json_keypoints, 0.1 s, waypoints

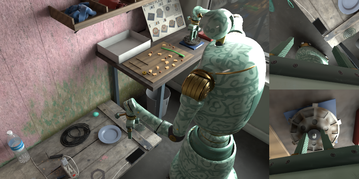R 479 -578 875, 0 0 -100, -15 -99 0, 35. L 422 292 630, 0 0 -100, 47 -88 0, 110. Base. Camera -139 991 1746, 46 -60 -66, -80 -61 0
{"right": {"points": [478.6, -578.2, 994.8, 482.8, -550.6, 875.0, 474.3, -604.7, 874.7]}, "left": {"points": [422.0, 291.7, 750.2, 452.2, 234.4, 630.1, 391.2, 349.2, 630.3]}, "base": [0.0, 0.0, 0.000]}

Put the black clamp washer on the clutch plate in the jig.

{"right": {"points": [479.2, -578.0, 991.6, 482.0, -554.6, 871.7, 475.3, -600.1, 871.5]}, "left": {"points": [421.6, 291.8, 750.3, 451.9, 234.5, 630.3, 390.9, 349.2, 630.4]}, "base": [0.0, 0.5, 0.000]}
